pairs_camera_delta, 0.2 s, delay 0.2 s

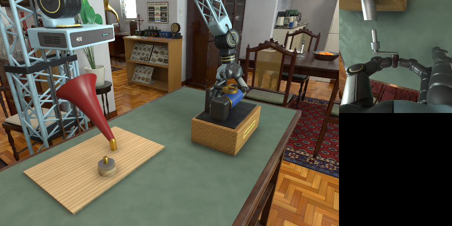R 299 -64 1091, 17 95 28, -79 -4 61, 11, tips 0 -20 157, 30 101 174, 0 15 159, -30 108 170. Base. Camera 446, -1 -91 -41

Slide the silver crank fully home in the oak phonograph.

position x=-4 y=+3 z=-10 rotation rx=-0.3 ry=-0.6 rz=+0.2 grip=-11 thumb thumb_x=+0 thumb_y=+9 thumb_z=-5 index index_x=+0 index_y=+0 index_z=+0 middle middle_x=+0 middle_y=-16 middle_z=-9 ring ring_x=+0 ring_y=+0 ring_z=+0 | base forward=+0 left=+0 turn_left=+0.0
